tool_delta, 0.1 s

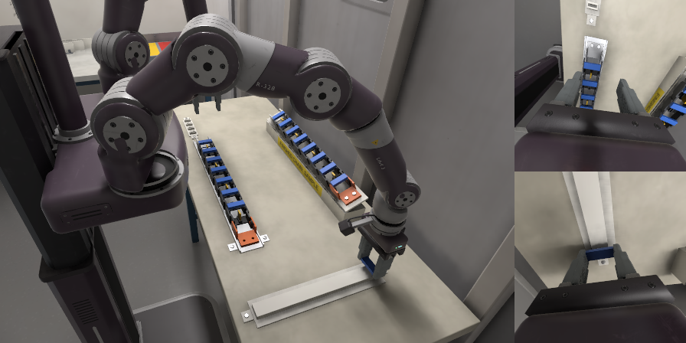R 274 613 488, 0 100 0, -36 0 93, 47. L -162 497 1046, 0 100 0, 94 0 35, 64. Base. Camera 658, 1 59 81, 100 -2 0

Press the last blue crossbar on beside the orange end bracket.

R519518467500500486490 L500500500500500500500 B500500500
